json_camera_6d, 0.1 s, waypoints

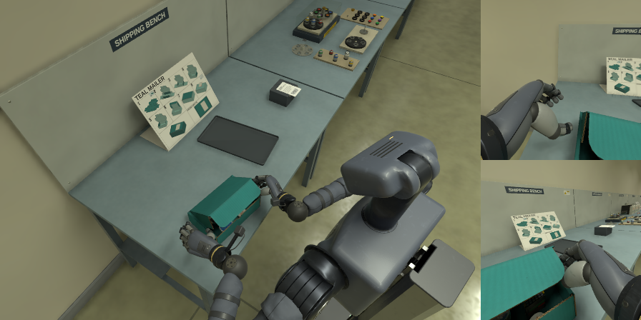R 48 107 1250, -76 15 63, 6 -95 30, 1, tips 21 41 123, 20 61 125, 4 52 124, -12 53 121, -27 55 109. L -143 234 1081, -19 -16 97, 92 32 24, 54, tips 15 -13 124, 20 -82 125, 4 -81 125, -12 -78 122, -27 -84 110. Base. Camera 1152, -1 -63 -77
{"right": {"position": [0.048, 0.107, 1.250], "rotation": [-0.648, -0.265, -0.714, 0.059, -0.952, 0.300], "gripper": 0.001, "thumb": [0.021, 0.041, 0.123], "index": [0.020, 0.061, 0.125], "middle": [0.004, 0.052, 0.124], "ring": [-0.012, 0.053, 0.121], "little": [-0.027, 0.055, 0.109]}, "left": {"position": [-0.143, 0.234, 1.081], "rotation": [0.349, -0.933, -0.086, 0.917, 0.321, 0.236], "gripper": 0.054, "thumb": [0.015, -0.013, 0.124], "index": [0.020, -0.082, 0.125], "middle": [0.004, -0.081, 0.125], "ring": [-0.012, -0.078, 0.122], "little": [-0.027, -0.084, 0.110]}, "base": [0.000, 0.000, 0.000]}

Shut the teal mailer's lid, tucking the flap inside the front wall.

{"right": {"position": [0.048, 0.107, 1.251], "rotation": [-0.655, -0.269, -0.706, 0.054, -0.949, 0.311], "gripper": 0.000, "thumb": [0.019, 0.048, 0.121], "index": [0.021, 0.055, 0.124], "middle": [0.004, 0.052, 0.124], "ring": [-0.012, 0.053, 0.121], "little": [-0.027, 0.055, 0.109]}, "left": {"position": [-0.103, 0.163, 1.098], "rotation": [0.600, -0.758, 0.256, 0.784, 0.621, 0.004], "gripper": 0.060, "thumb": [0.015, -0.009, 0.124], "index": [0.020, -0.084, 0.125], "middle": [0.004, -0.084, 0.125], "ring": [-0.013, -0.084, 0.122], "little": [-0.027, -0.087, 0.110]}, "base": [0.000, 0.000, -0.001]}
